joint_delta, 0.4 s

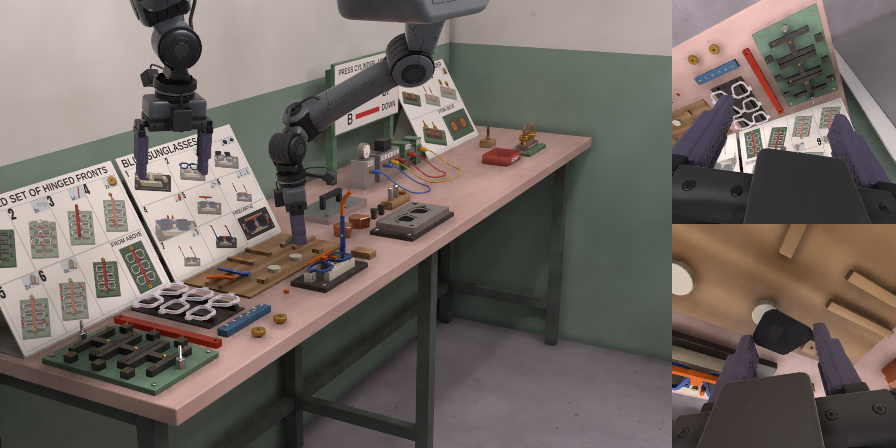R joints 23 21 -44 57 -55 -53 47, 406 -222 55, -7 -8 -99, 63 -78 2, 56. L joints 10 101 -44 141 -51 -21 -84, 249 383 366, 14 -3 -99, 53 84 5, 94. Torso joints 711. Base. Camera -836 1622 776, 50 -81 -30, -85 -52 -1

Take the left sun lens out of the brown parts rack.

R481518453513594578421499 L500499500500499499501500 B500500500
